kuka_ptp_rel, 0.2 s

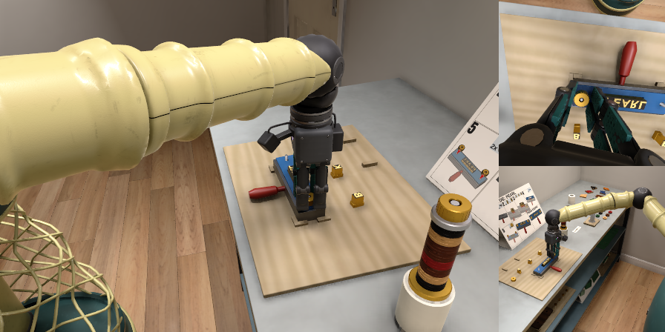R joints 106 31 68 89 104 77 -127, 825 -107 57, 0 0 -100, 0 100 0, 27. Torso joints 581. Camera 747 -606 468, -4 82 -57, 100 -1 -8

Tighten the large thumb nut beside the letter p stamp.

PTP_REL {A1 -0.60, A2 0.19, A3 0.84, A4 -0.02, A5 -0.51, A6 0.40, A7 -14.02}
GRIP(0.0)
